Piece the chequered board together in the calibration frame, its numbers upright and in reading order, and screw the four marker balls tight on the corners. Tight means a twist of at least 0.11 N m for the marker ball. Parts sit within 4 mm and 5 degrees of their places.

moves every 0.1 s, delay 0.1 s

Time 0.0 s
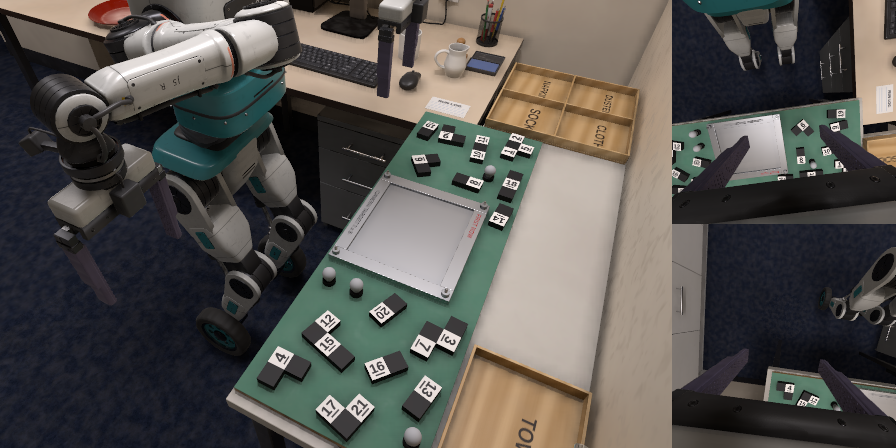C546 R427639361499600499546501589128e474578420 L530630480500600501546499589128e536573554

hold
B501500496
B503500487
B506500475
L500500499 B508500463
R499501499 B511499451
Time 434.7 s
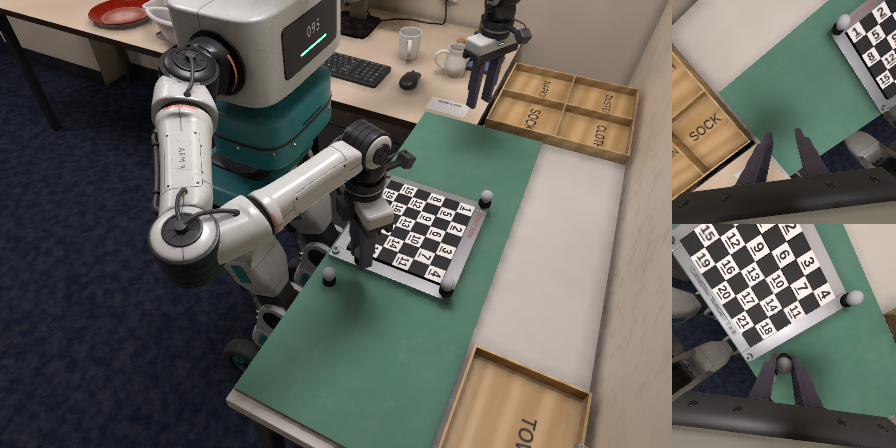C546 R510677398501600501541500409026e451615350 L587663509500600499416500445040e557605577

R508497530501490501500
R508498530501490500500
R508499530500490499500
R508500531500490499500
R508500532501490500500
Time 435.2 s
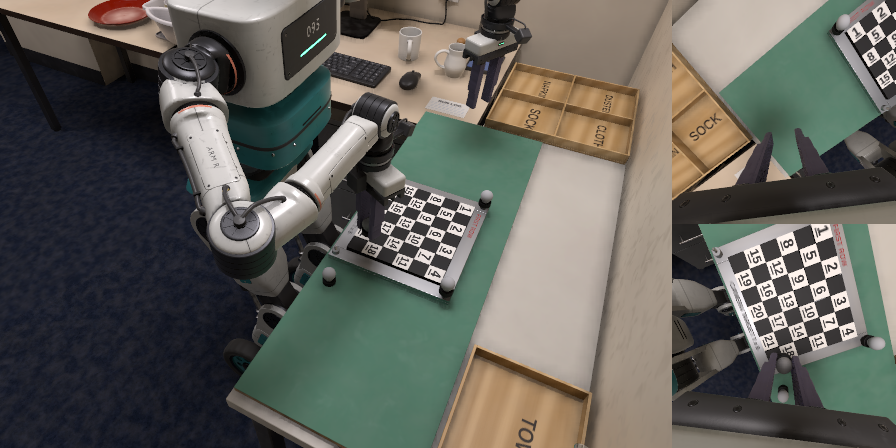C546 R514675415500600501558501418026e468618355 L586663509500600499416500445040e557605577

R508500531501490500500
R508501530500490500500
R509500530500490500500
R509499531500490500500
R508499531501490500500
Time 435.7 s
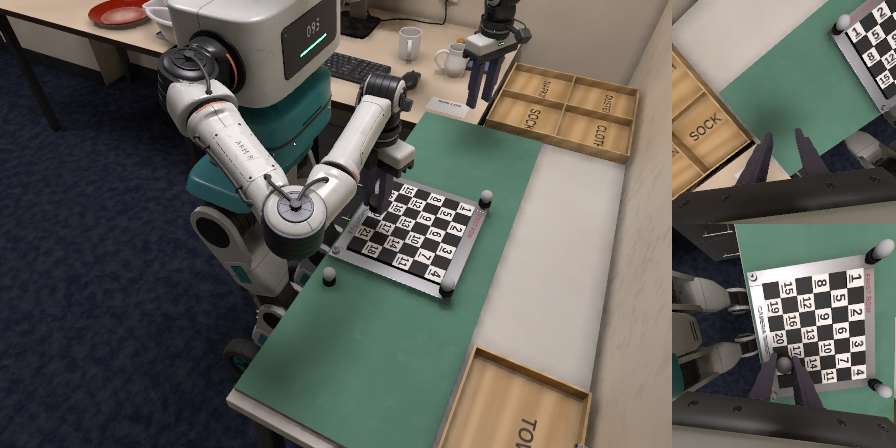C546 R519675434499600501574501433026e487620368 L587663509500600499416500445040e557605577

R507500531501490499500
R508500531500490499500
R508500531500490500500
R508500531501490500500
R508500531501490499500
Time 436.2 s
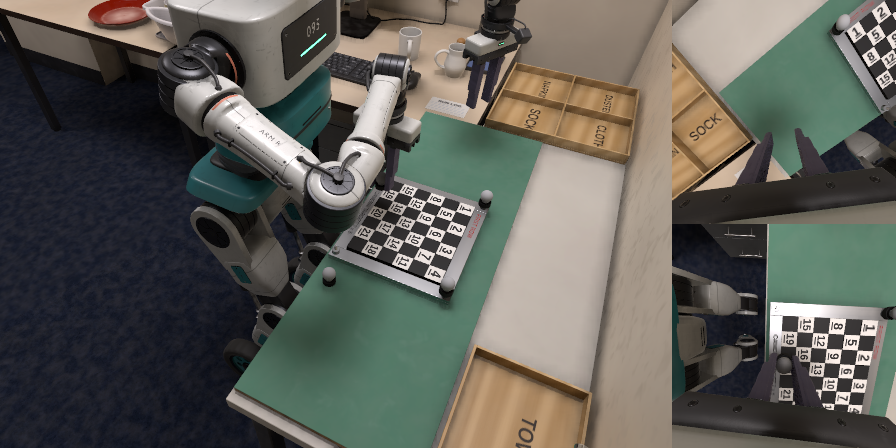C546 R523675451499600501586501448026e499620381 L587663509500600499416500445040e557605577

R508501530500490499500
R508502530500490500500
R508503530501490500500
R508504530501490500500
R506508522500493499500
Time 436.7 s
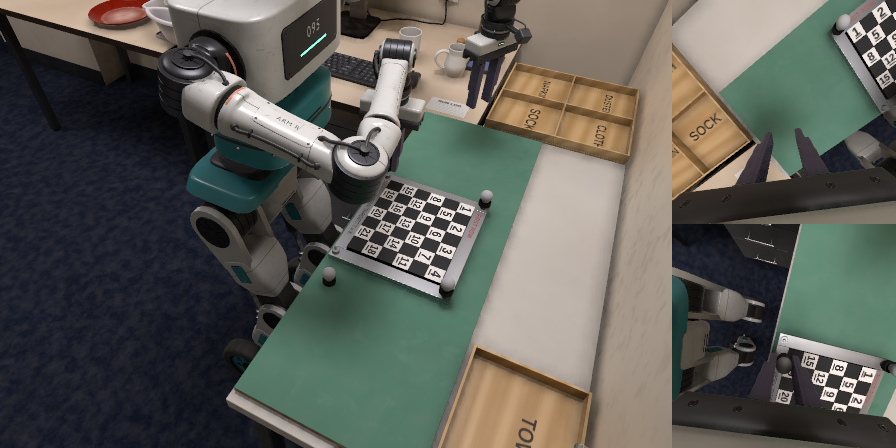C546 R528677467499600501594502466026e508619396 L587663509500600499416500445040e557605577

R503513513500496499500
R501514507
R501511502501499500500
R500506500
R500503500500500500500
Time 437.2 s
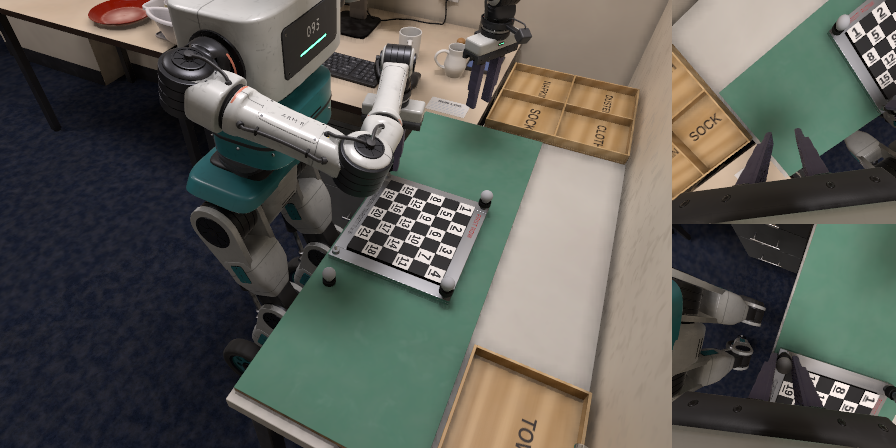C546 R529683471499600501595501470026e509622399 L587663509500600499416500445040e557605577

hold
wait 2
R500500500
R500502500
R500503500
R500502500
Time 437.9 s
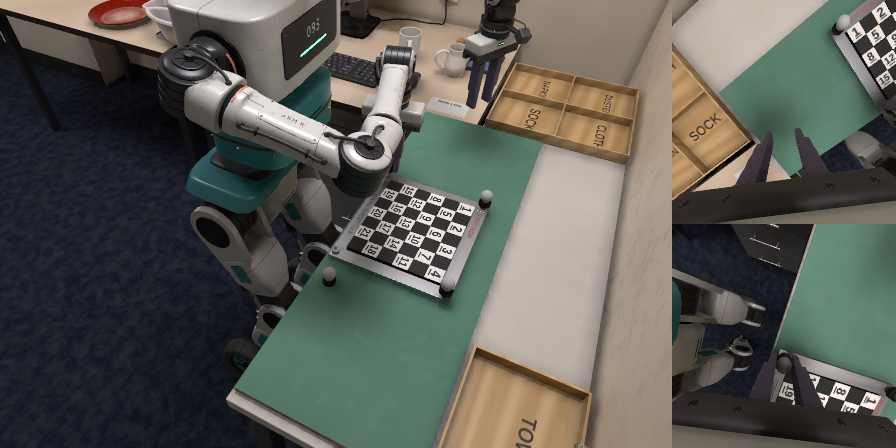C546 R529684471499600501595501470026e509622400 L587663509500600499416500445040e557605577

R500501500
R500501500
R500502500
hold
R500501500
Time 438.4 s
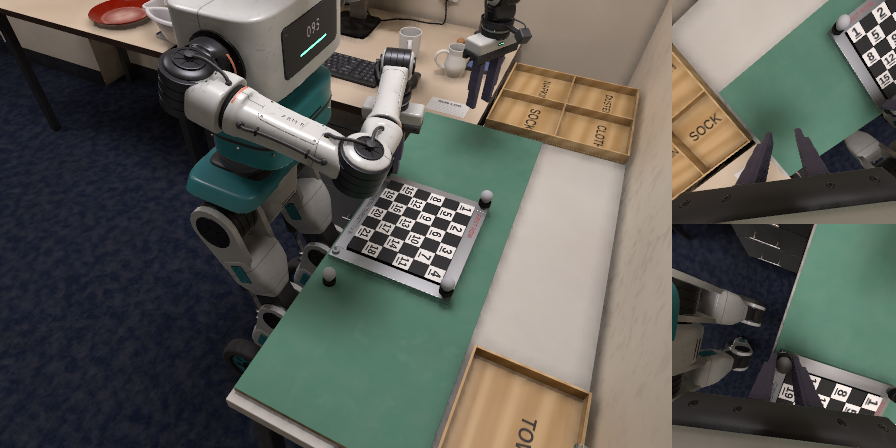C546 R529684471499600501595501470026e508623400 L587663509500600499416500445040e557605577

R500501500
hold
R500501500
R500501500
R500500500
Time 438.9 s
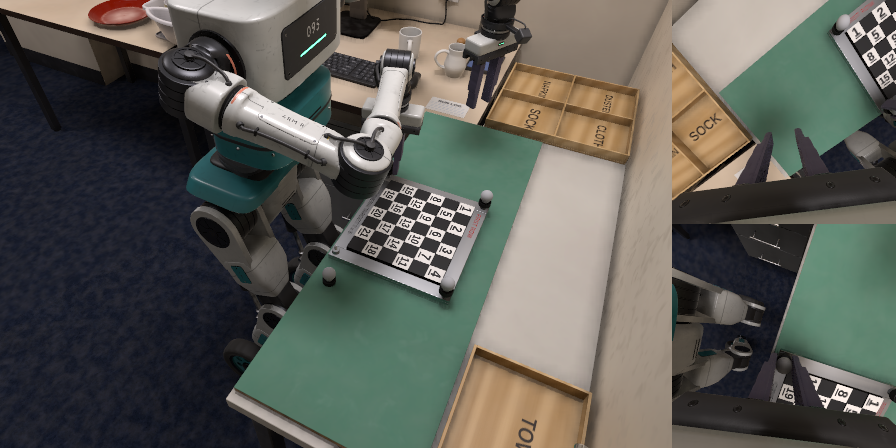C546 R529685471499600501595501470026e508623400 L587663509500600499416500445040e557605577

hold
hold
hold
hold
hold
hold
R500500501
hold
hold
hold
hold
hold
R500500500
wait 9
R500500500500503500500
R500500500500509500500
R500500500500514500500
R500500500500515500500
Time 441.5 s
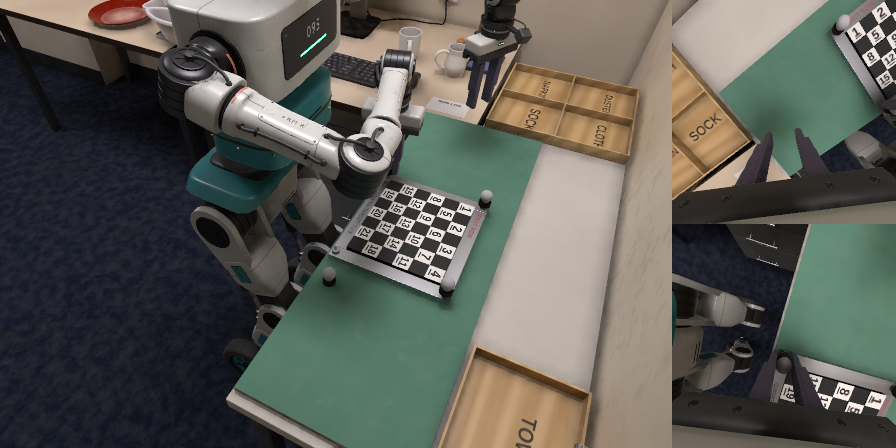C546 R529685471499600501592501461026e508623400 L587663509500600499416500445040e557605577

R500500500500515500500
R500500500500515500500
R500500500500515500500
R500500500500515500500
R500500500500515500500
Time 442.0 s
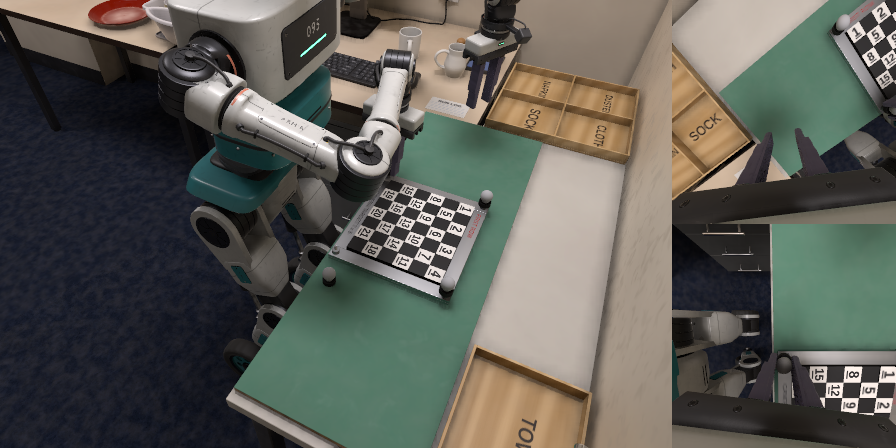C546 R528685471500600501577501436026e508625400 L587663509500600499416500445040e557605577

R500500500500515500500
R500500500500515500500
R500500500500515500500
R500500500500515500500
R500500500500515500500
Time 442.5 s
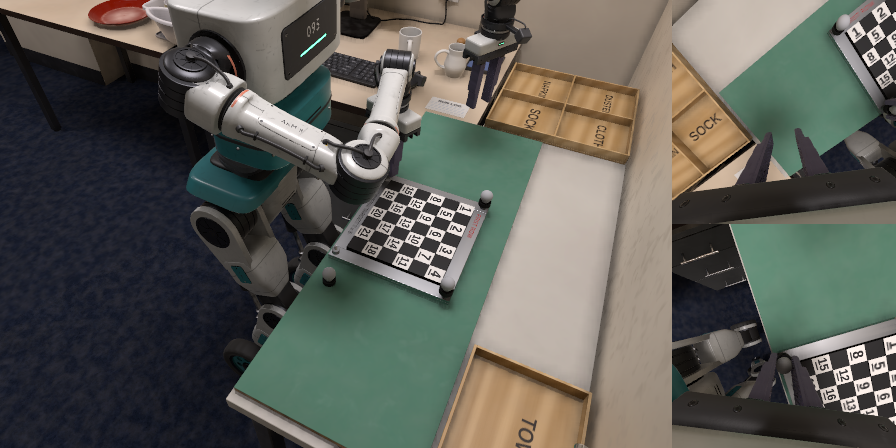C546 R528685472500600501555501417026e507627401 L587663509500600499416500445040e557605577

R500500500500515500500
R500500500500515500500
R500500500500515500500
R500500500500514500500
R500500500500511500500
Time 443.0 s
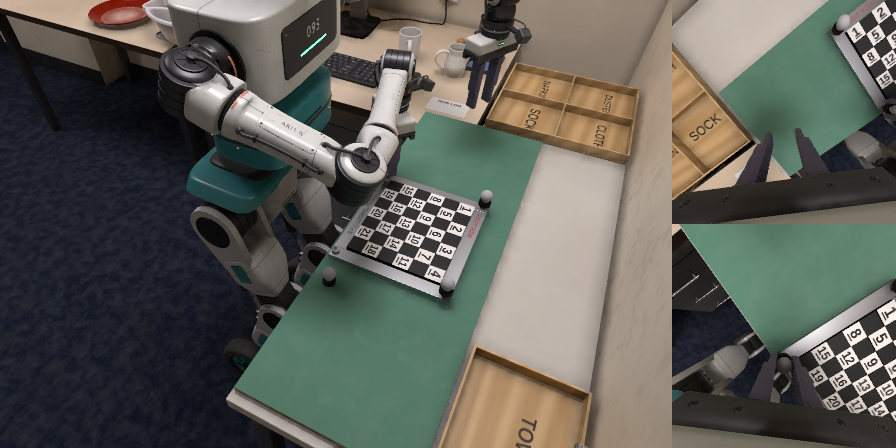C546 R528685472500600501529501404026e507629401 L587663509500600499416500445040e557605577

R500500500500506500500
hold
hold
R500500500500506500500
R500500500500520500500
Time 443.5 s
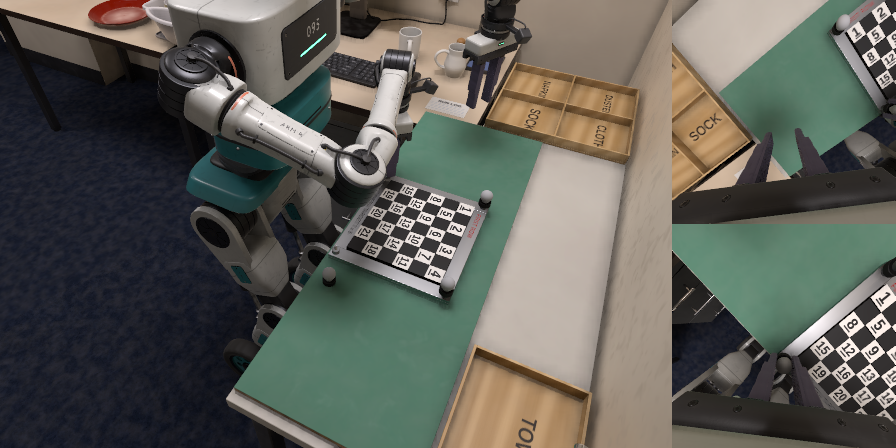C546 R528685472500600501521501402026e506629401 L587663509500600499416500445040e557605577

R500500500500531500500
R500500500500534500500
R500500500500534500500
R500500500500534500500
R500500500500534500500
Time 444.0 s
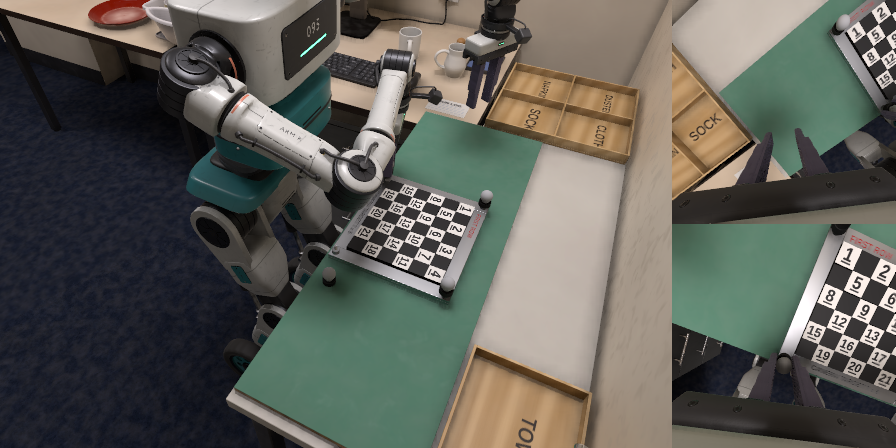C546 R528685472501600501469501405026e505633402 L587663509500600499416500445040e557605577

R500500500500534500500
R500500500500534500500
R500500500500534500500
R500500500500534500500
R500500500500533500500
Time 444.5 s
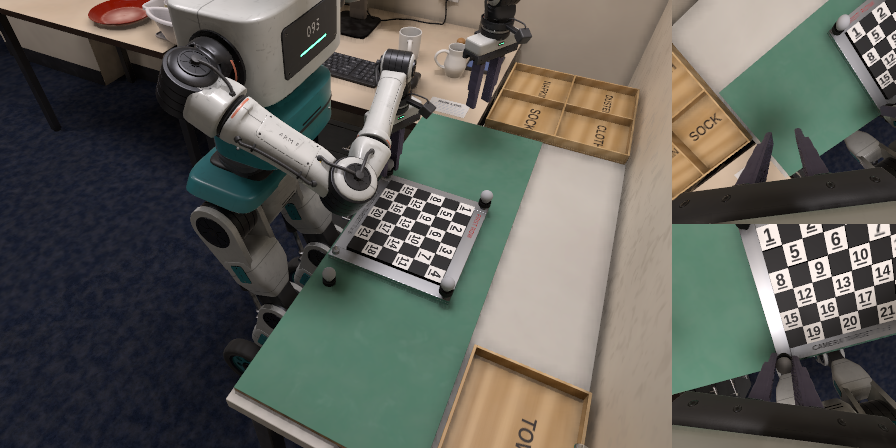C546 R529685473501600500417501444026e503638404 L587663509500600499416500445040e557605577

R500500500500527500500
R500500500500514500500
hold
hold
R500500500500500500515
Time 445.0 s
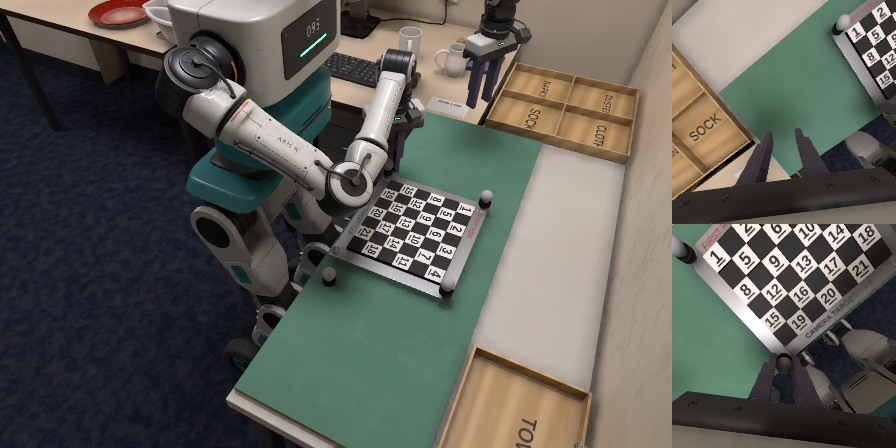C546 R529685473501600500402501479026e502641406 L587663509500600499416500445040e557605577

hold
hold
hold
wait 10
R500500500500494500500
R500500500500482500500
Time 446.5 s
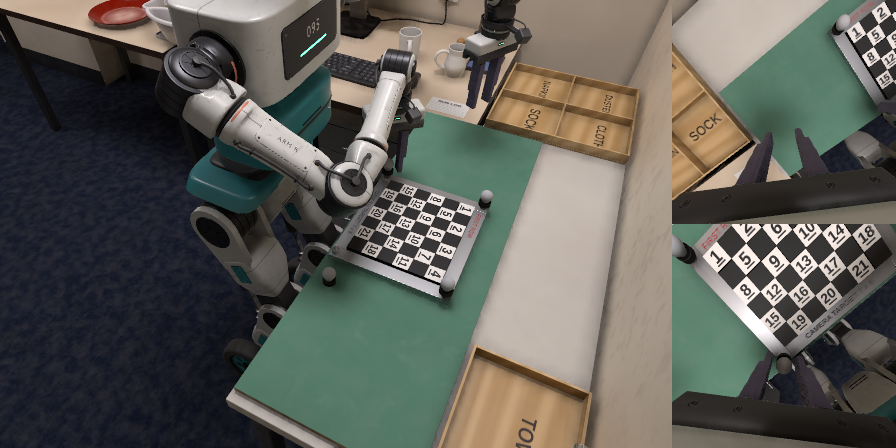C546 R529685473501600500402501479041e502641406 L587663509500600499416500445040e557605577

R500500500500473500500
R500500500500470500500
R500500500500470500500
R500500499500470500500
R500500500500470500500
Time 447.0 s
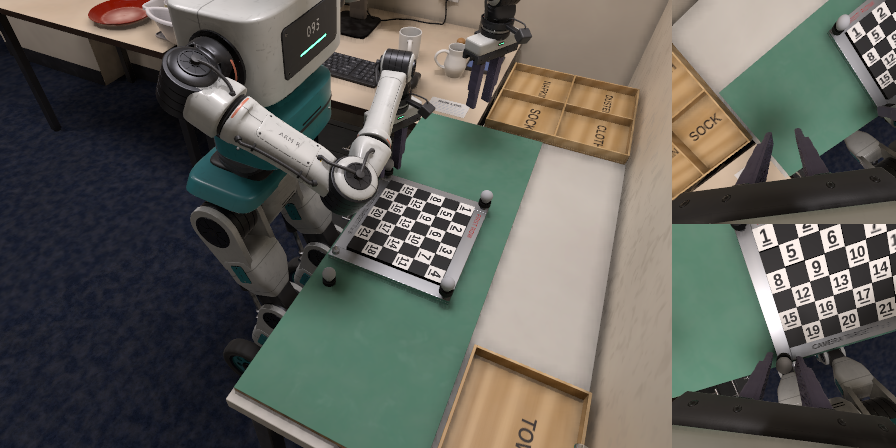C546 R529685473501600500427501432041e504635403 L587663509500600499416500445040e557605577

R500500500500470500500
R500500501500470500500
R500500500500470500500
R500500500500470500500
R500500500500470500500
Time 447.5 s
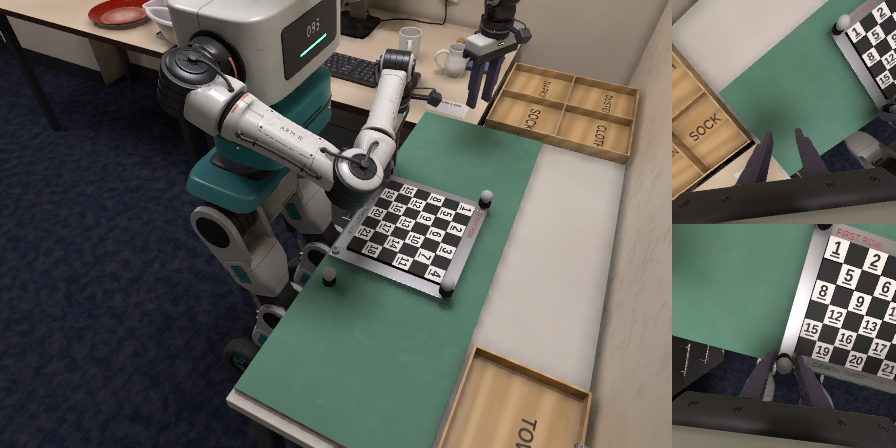C546 R528685472501600500476501403041e506630402 L587663509500600499416500445040e557605577

R500500500500470500500
R500500500500470500500
R500499500500470500500
R500500500500470501500
R500500500500470501500
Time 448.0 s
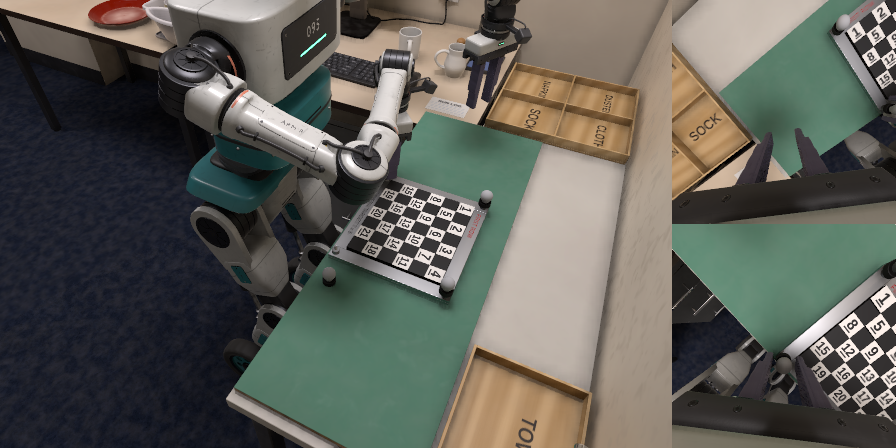C546 R528685472501600501528500404041e507627401 L587663509500600499416500445040e557605577

R500500500500470500500
R500500500500470500500
R501500500500470500500
R501500501501470500500
R500500500500470500500
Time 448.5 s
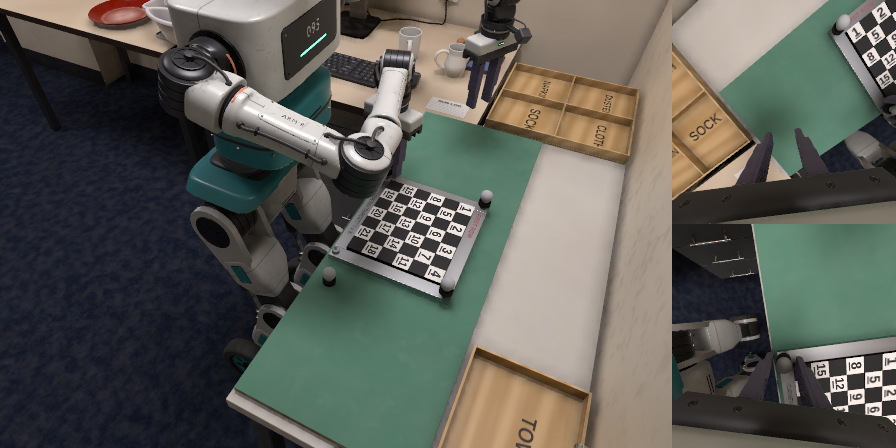C546 R528685471500600500576500435041e509622400 L587663509500600499416500445040e557605577

R499500500500470500500
R500500500500470500500
R500500500500470500500
R500500500500470500500
R499500500500470500500
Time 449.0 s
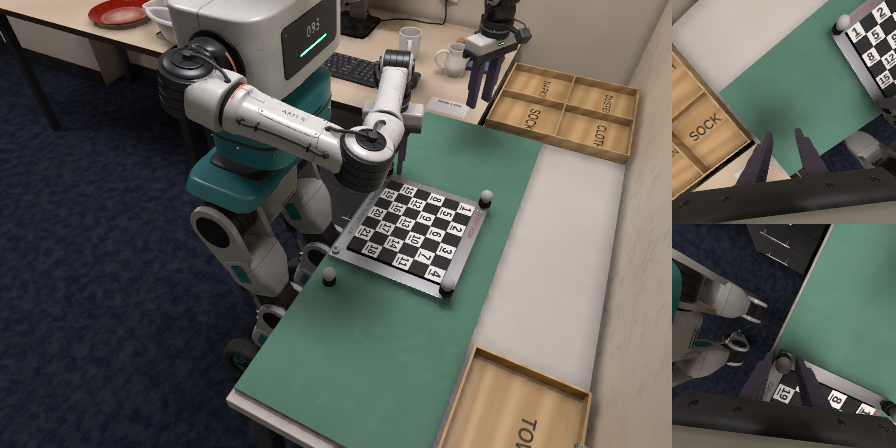C546 R529685471500600501600500493041e510618399 L587663509500600499416500445040e557605577

R500499500500476500500
R500499500500488500500
R500500500
hold
hold
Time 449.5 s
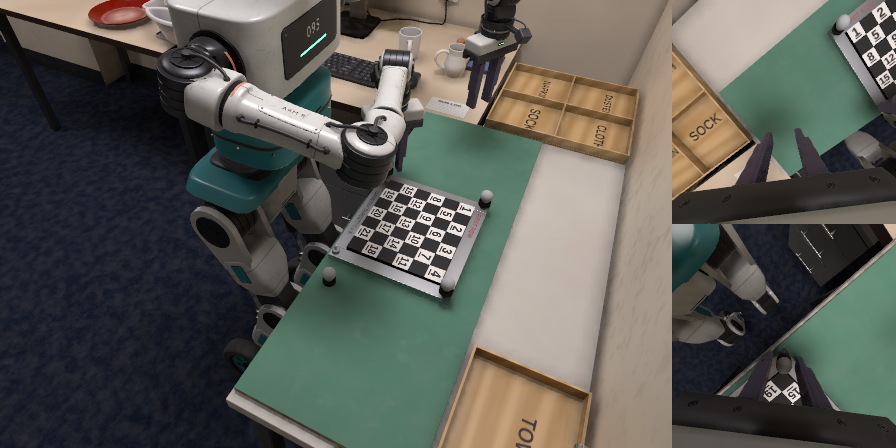C546 R529685471500600500598500521041e510617399 L587663509500600499416500445040e557605577

hold
hold
hold
R500500500500500500496
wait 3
R500500500500500500496
hold
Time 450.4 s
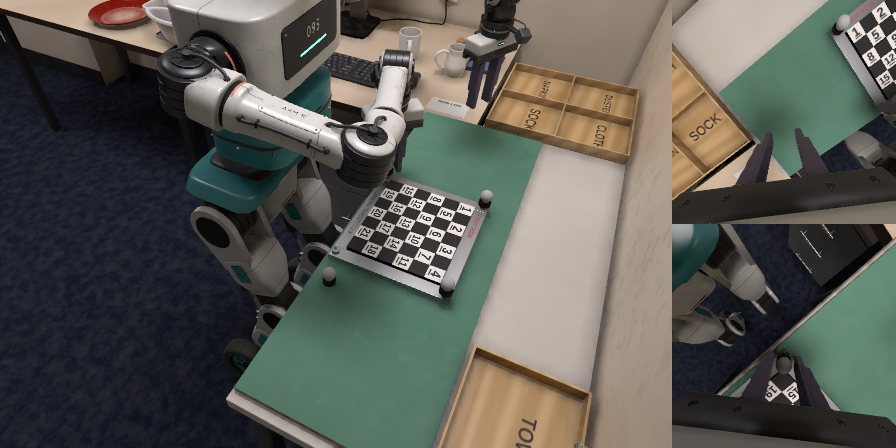C546 R529685471500600500598500521033e510617399 L587663509500600499416500445040e557605577

R500500500500500500496
hold
R500500500500500500496
hold
R500500500500500500496
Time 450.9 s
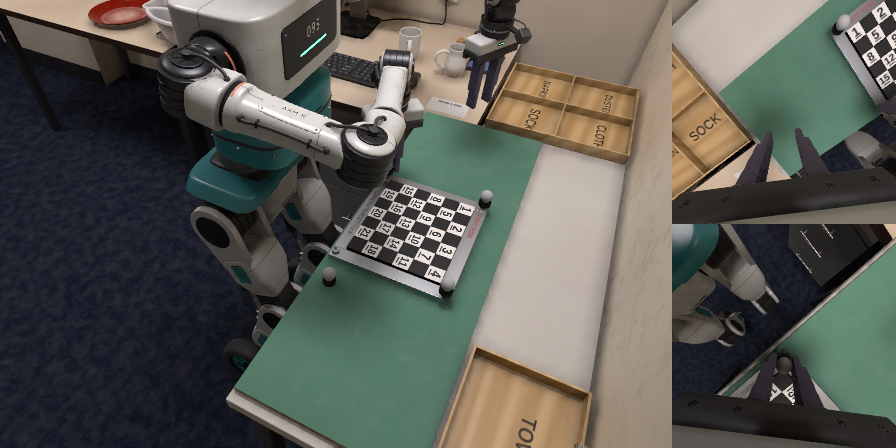C546 R529685471500600500598500521026e510617399 L587663509500600499416500445040e557605577

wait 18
R500500500500507500500
R500500500500523500500
R501500500500535500500
R501500500500539500500
R501500500500539500500
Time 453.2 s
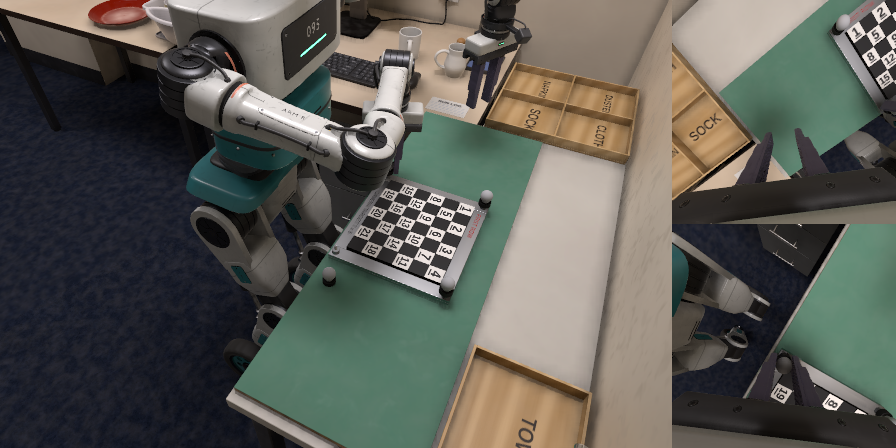C546 R529685471500600500597500476026e509619399 L586663509500600499416500445040e557605577

R500500500500539500500
R500500500500539500500
R500500500501539500500
R500500500501539500500
R500500499500539500500
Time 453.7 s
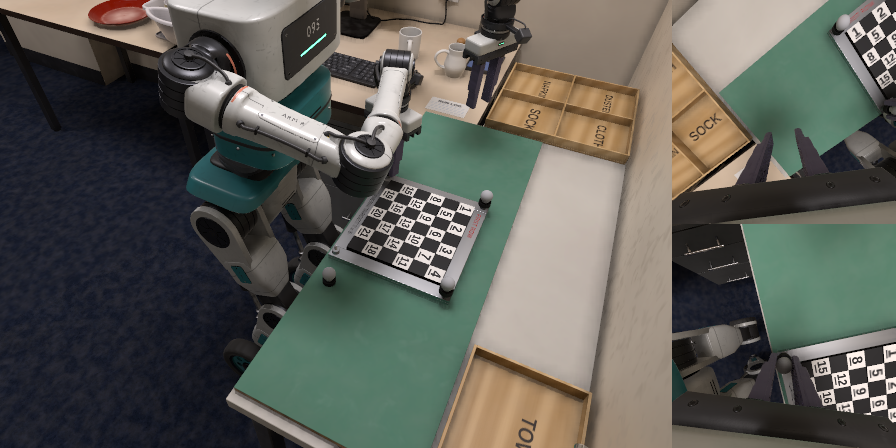C546 R528685472500600501560501420026e509622400 L587663509500600499416500445040e557605577

R500500499500539500500
R500500499500539500500
R500500500500539500500
R500500500500539500500
R500500500500538500500
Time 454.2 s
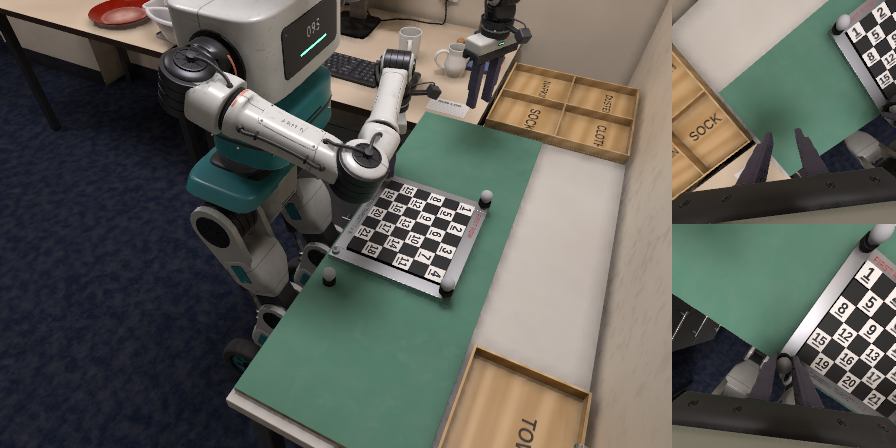C546 R528685472501600501490501401026e507626401 L587663509500600499416499445040e557605577

R500500500500538500500
R500500500500539500500
R500500500500539500500
R500500500500539500500
R500500500500539500500
